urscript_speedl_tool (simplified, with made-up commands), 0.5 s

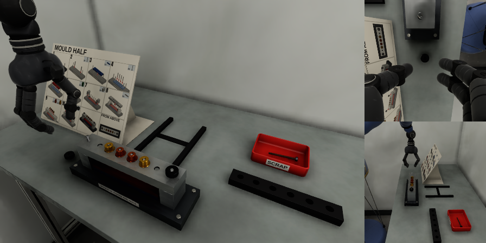R -336 289 468, 1 100 -1, -53 0 -85, 45, tips 0 -34 176, 15 33 178, -15 34 178. Base. Camera 435, 0 54 84, 100 1 0

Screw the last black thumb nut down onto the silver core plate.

speedl(in_tool([-0.019, -0.002, 0.095, 0.00, 0.00, -0.11]), a=5)
rq_move(179)
set_thumb([0.000, 0.000, 0.000])
set_index([0.000, 0.000, 0.000])
set_middle([0.000, 0.000, 0.000])
set_base([0.000, 0.000, 0.000])
